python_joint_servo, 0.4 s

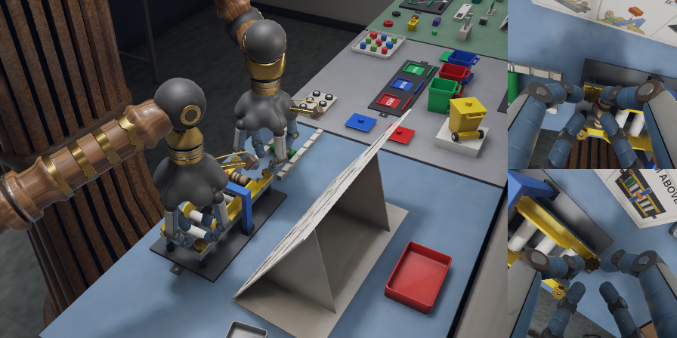R joints 67 44 -112 128 42 -104 155, 437 -145 116, 0 0 -100, 0 -100 0, 36, tips 0 -28 178, 28 0 178, 0 28 178, -28 0 178. L joints 70 28 -108 127 29 -115 -159, 436 110 116, 0 0 -100, 85 -53 0, 37, tips 0 28 179, 28 0 179, 0 -28 179, -28 0 179. Torso joints 483. Base. Camera 917 -655 827, -43 64 -63, 84 54 -3
right.servo_j([1.165, 0.771, -1.951, 2.242, 0.728, -1.816, 2.698])
right.gripper.move(0.036)
right.move_thumb(0.000, -0.028, 0.178)
right.move_index(0.028, 0.000, 0.178)
right.move_middle(0.000, 0.028, 0.178)
right.move_ring(-0.028, 0.000, 0.178)
left.servo_j([1.225, 0.480, -1.888, 2.221, 0.504, -2.003, -2.767])
left.gripper.move(0.037)
left.move_thumb(0.000, 0.028, 0.179)
left.move_index(0.028, 0.000, 0.179)
left.move_middle(0.000, -0.028, 0.179)
left.move_ring(-0.028, 0.000, 0.179)
torso.move(0.483)
base.move(0.000, 0.000, 0.000)

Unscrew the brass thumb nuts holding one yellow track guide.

right.servo_j([1.173, 0.759, -1.961, 2.226, 0.712, -1.808, 2.718])
right.move_index(0.028, 0.000, 0.179)
right.move_middle(0.000, 0.028, 0.179)
right.move_ring(-0.028, 0.000, 0.179)
left.servo_j([1.221, 0.515, -1.913, 2.209, 0.525, -1.964, -2.756])
torso.move(0.482)
